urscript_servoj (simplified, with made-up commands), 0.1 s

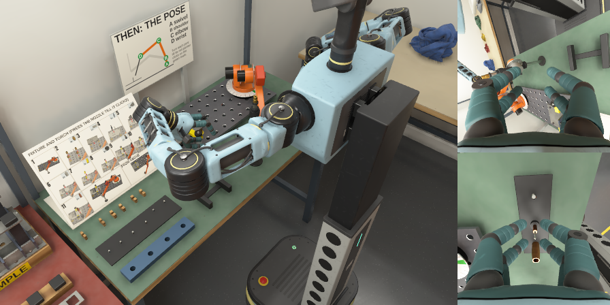R joints 76 88 -104 121 -106 66 38, 345 -368 953, 0 0 -100, -100 2 0, 19, tips 19 -18 131, 19 17 131, -19 18 131, -19 -17 131. L joints 95 86 -103 112 136 -84 -91, 334 249 1130, -31 -67 -67, 23 63 -74, 38, tips 18 27 131, 19 -27 131, -19 -27 131, -19 27 131. Torso joints 830. Base. Camera -360 886 1987, 48 -52 -70, -74 -68 -1
right: servoj([1.3274, 1.5375, -1.8163, 2.1113, -1.8497, 1.1578, 0.6579])
right: rq_move(212)
right: set_thumb([0.019, -0.018, 0.131])
right: set_index([0.019, 0.017, 0.131])
right: set_middle([-0.019, 0.018, 0.131])
right: set_ring([-0.019, -0.017, 0.131])
left: servoj([1.6647, 1.4951, -1.7923, 1.9592, 2.3693, -1.4663, -1.5870])
left: rq_move(167)
left: set_thumb([0.018, 0.027, 0.131])
left: set_index([0.019, -0.027, 0.131])
left: set_middle([-0.019, -0.027, 0.131])
left: set_ring([-0.019, 0.027, 0.131])
set_torso([0.830])
set_base([0.000, 0.000, 0.0000])

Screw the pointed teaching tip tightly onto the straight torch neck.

right: servoj([1.3222, 1.5233, -1.8165, 2.1026, -1.8515, 1.1536, 0.5164])
right: set_index([0.019, 0.018, 0.131])
left: set_index([0.019, -0.028, 0.131])
left: set_ring([-0.019, 0.026, 0.131])
